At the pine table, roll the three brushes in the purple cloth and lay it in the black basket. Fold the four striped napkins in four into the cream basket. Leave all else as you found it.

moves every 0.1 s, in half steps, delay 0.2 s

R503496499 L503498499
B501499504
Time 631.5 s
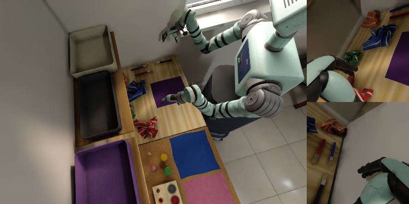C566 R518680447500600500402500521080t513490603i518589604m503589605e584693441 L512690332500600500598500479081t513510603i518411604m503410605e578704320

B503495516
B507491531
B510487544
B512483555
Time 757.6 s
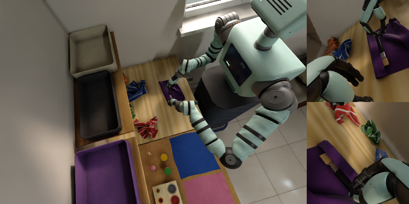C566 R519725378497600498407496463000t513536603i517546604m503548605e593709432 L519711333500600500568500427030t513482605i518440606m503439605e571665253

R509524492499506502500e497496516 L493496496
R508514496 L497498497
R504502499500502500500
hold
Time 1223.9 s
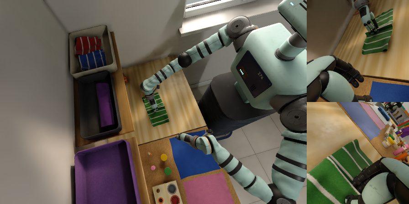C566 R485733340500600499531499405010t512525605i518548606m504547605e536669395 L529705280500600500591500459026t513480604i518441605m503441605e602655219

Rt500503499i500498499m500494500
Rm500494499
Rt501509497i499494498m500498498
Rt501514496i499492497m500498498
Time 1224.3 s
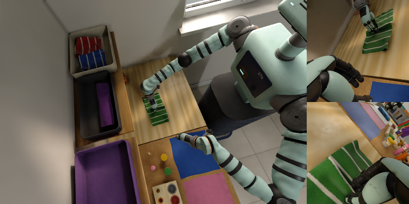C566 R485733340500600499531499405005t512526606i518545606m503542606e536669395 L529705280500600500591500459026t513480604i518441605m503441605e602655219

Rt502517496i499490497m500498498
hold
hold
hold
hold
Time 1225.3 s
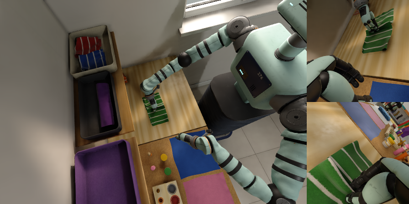C566 R485733341500600500531500405003t512527606i518544606m503543605e536670396 L528705280500600500591500459026t513480604i518441605m503441605e602655219

R503476503
R503476503
R502476501
R501472503
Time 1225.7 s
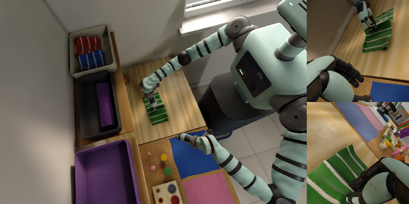C566 R485728341500600500531500405003t512527606i518544606m504543605e536670398 L529705280500600500591500459026t513480604i518441605m503441605e602654219

R503468503
R504466501
R504466501
R503466503
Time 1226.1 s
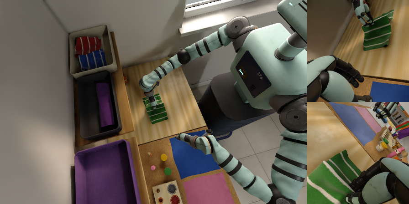C566 R485723341500600500531500405003t512527606i518544606m504543605e535669401 L528705280500600500591500459026t513480604i518441605m503441605e602654219

R504468501
R502468501
R503464503
R506456502
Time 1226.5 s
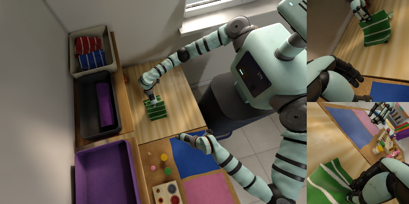C566 R485716341500600500531500405000t512529605i518541605m504542605e534668404 L528705280500600500591500459026t513480604i518441605m503441605e602654219

R506450502
R505446504
R506446502
R504446501
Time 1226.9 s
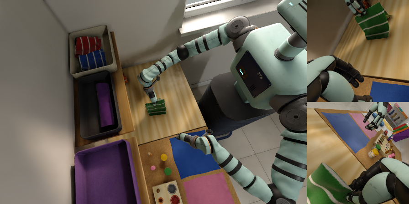C566 R486706341500600500531500405000t512529605i518541605m504542605e533665407 L528705280500600500591500459026t513480604i518441605m503441605e602654219

R504450501
R504468501
R504488501
hold
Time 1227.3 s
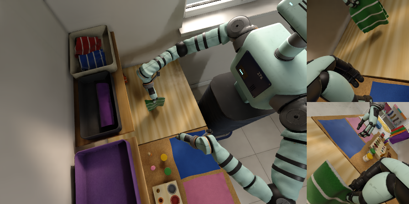C566 R487696341500600499531499405000t512529605i518541605m504542605e531661409 L528705280500600500591500459026t513480604i518441605m503441605e602654219

hold
hold
hold
hold
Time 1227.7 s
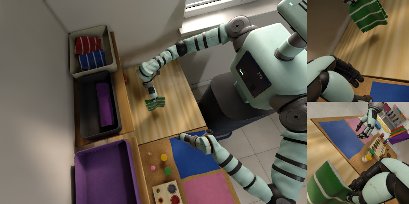C566 R487694341500600500531499405000t512529605i518541605m504542605e531660409 L528705280500600500591500459026t513480604i518441605m503441605e602654219

hold
hold
hold
hold
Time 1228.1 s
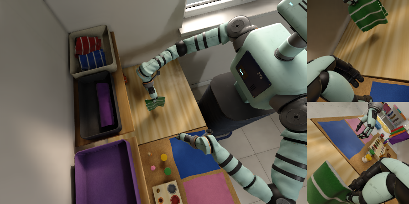C566 R487694341500600499531499405000t512529605i518541605m504542605e531660409 L528705280500600500591500459026t513480604i518441605m503441605e602654219

hold
hold
hold
hold
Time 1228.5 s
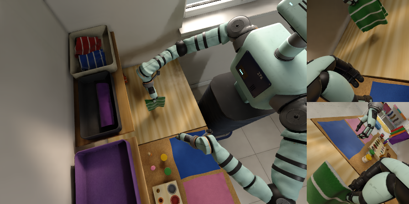C566 R487694341500600499531499405000t512529605i518541605m504542605e531660409 L528705280500600500591500459026t513480604i518441605m503441605e602654219

hold
hold
hold
R501470504498510499500
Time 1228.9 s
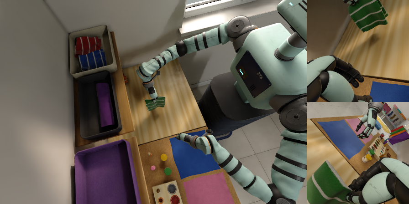C566 R487694341500600499531499405000t512529605i518541605m504542605e531660409 L528705280500600500591500459026t513480604i518441605m503441605e602654219

R501442509494520500500
R500434513492524499500
R500436513492524499500
R500436513494524500500
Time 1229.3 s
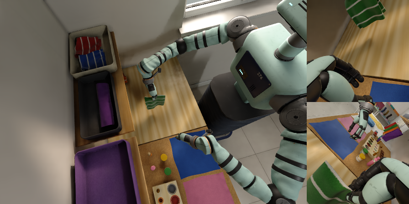C566 R487686342500600497521497402000t512529605i518541605m504542605e530659413 L528705280500600500591500459026t513480604i518441605m503441605e602654219

R500436513494526498500
R498436512492526497500
R499436510492524499500
R498436512491524501500
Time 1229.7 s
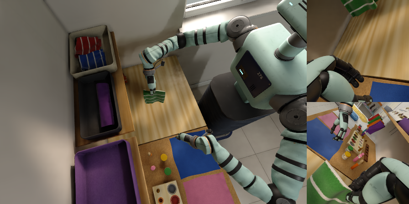C566 R486672344500600492501492400000t512529605i518541605m504542605e530655420 L528705280500600500591500459026t513480604i518441605m503441605e602654219

R496434513490526503500
R491434514489528502500e501486517
R491436514489528502500
R492438512490528505500
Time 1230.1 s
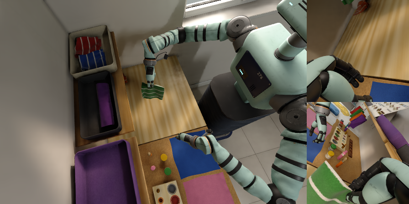C566 R485658346496599485482485403000t512529605i518541605m504543605e530649425 L528705280500600500591500459026t513480604i518441605m503441605e602654219

R492436512490528505500
R491434514489528502500
R491434514489528502500
R493434515490526505500
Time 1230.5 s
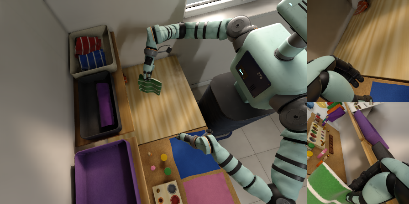C566 R483645349489597479462476411000t512529605i518541605m504543605e530645429 L528705280500600500591500459026t513480604i518441605m503441605e602655219

R494436513490526505500
R487434513489528507500e496476501
R481434513490530509500
R479434512492532510500
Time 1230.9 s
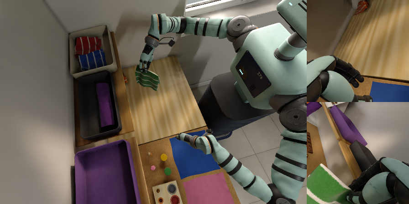C566 R480631351482595474445468423000t512529605i518541605m504542605e530638433 L528705280500600500591500459026t513480604i518441605m503441605e602655219

R479434512492530512500
R479434512490530511500
R478436514490530511500
R480434514492530512500
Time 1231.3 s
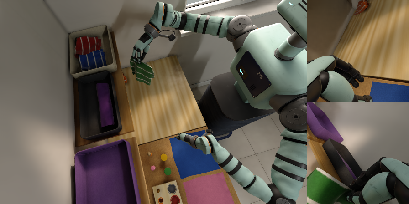C566 R474617354468591473432459440000t512529605i518541605m504542605e528631432 L528705280500600500591500459026t513480604i518441605m503441605e602655219

R478436514492530512500
R473446512492526510500
R465454511495520509500
R462456512497516509500
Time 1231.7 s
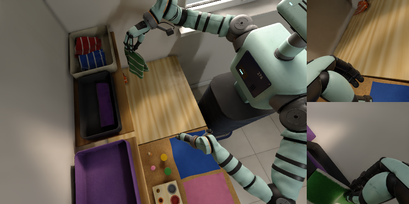C566 R468603356455586476424449459000t512529605i518541605m504542605e527624430 L528705280500600500591500459026t513480604i518441605m503441605e602655219

R462458512497516509500
R462460512497518509500
R460460512499516510500
R453470509499512510500
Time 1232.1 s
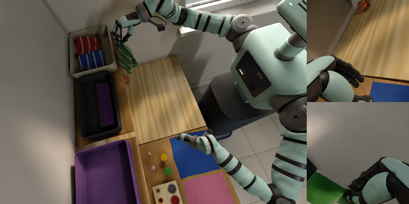C566 R459594359448583480422444471000t512529605i518541605m504542605e525619425 L528705280500600500591500459026t513480604i518441605m503441605e602655219

R444484509497510508500
R442490510498508506500
R444490510500506506500
R468494508
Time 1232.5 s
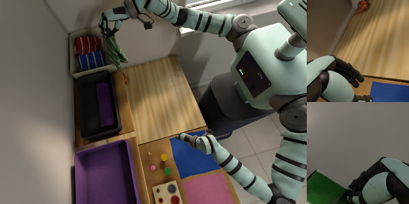C566 R447589361442580484423440479000t512529605i518541605m504542605e524615419 L528705280500600500591500459026t513480604i518441605m503441605e602655219

R492496504
hold
hold
hold
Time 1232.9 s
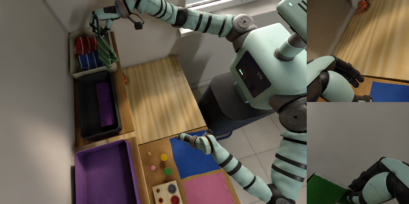C566 R440588362440579485424438481000t512529605i518541605m504542605e523614416 L528705280500600500591500459026t513480604i518441605m503441605e602655219

hold
hold
hold
hold
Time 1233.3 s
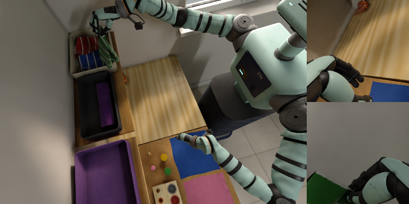C566 R440588362440579485424438481000t512529605i518541605m504542605e523614416 L528705280500600500591500459026t513480604i518441605m503441605e602654219

hold
R503496503 B500500501
R504496506500502500500 B500499502
R503498510 B500499504
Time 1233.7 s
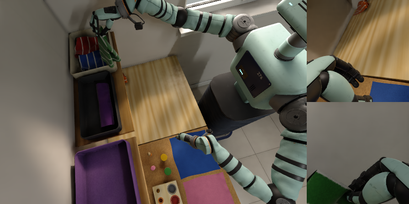C566 R441588362440578485424438480000t512529605i518541605m504542605e523614416 L528705280500600500591500459026t513480604i518441605m503441605e602654219

R504498514500502500500 B499499505
R506496515 B499499506
R507496517500504500500 B500498508
R504496518 B499498509
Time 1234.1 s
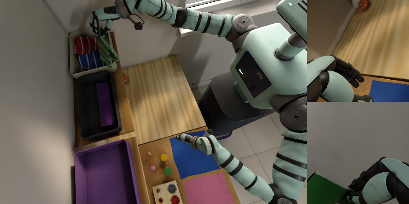C566 R440588362440579485424438481000t512529605i518541605m504542605e522614416 L529705279500600500591500460026t513480604i518441605m503441605e603654219

R501498522498504499500 B499497510
R506498525500506500500 B499497511
R506498527500506500500 B499497512
R506496527500506500500 B499497513
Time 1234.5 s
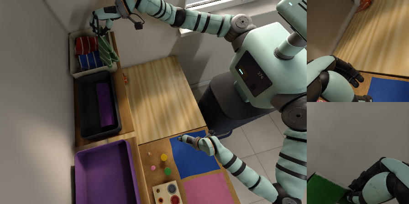C566 R441588362440579485424438481000t512529605i518541605m504542605e521614417 L531705278500600500593500462026t513480604i518441605m503441605e607655219

R507496530500506500500 B499496514
R506498534500506500500 B499496516
R507498536500506500500 B499496517
R507496536500508500500 B498496517
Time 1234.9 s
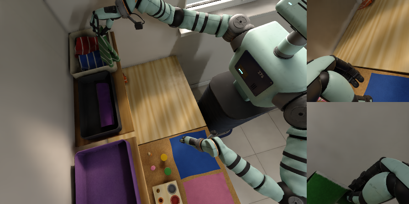C566 R441588362440579485424438481000t512529605i518541605m504542605e519615418 L534705275500600500594500466026t513480604i518441605m503441605e612654220

R506496538500508500500 B498495518
R507496541500508500500 B499495519
R507498542500508500500 B499495520
R507498542500508500500 B498495521
